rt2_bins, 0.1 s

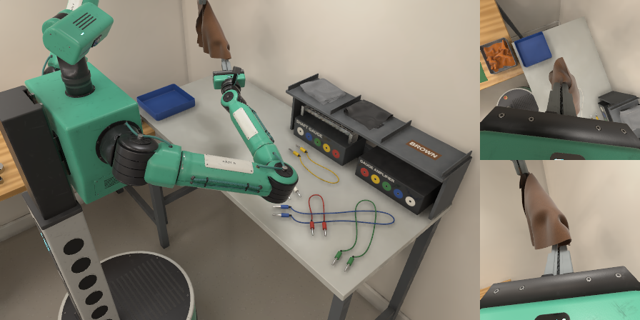R 612 65 1191, 47 83 29, 87 -49 -1, 2. L 602 176 1386, 21 35 -91, 85 -53 -1, 2. Base. Camera -243 -1069 1891, 49 60 -64, 77 -63 0

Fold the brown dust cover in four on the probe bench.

0 125 124 133 118 133 134 254 130 132 125 127 129 126 255 128 128 128
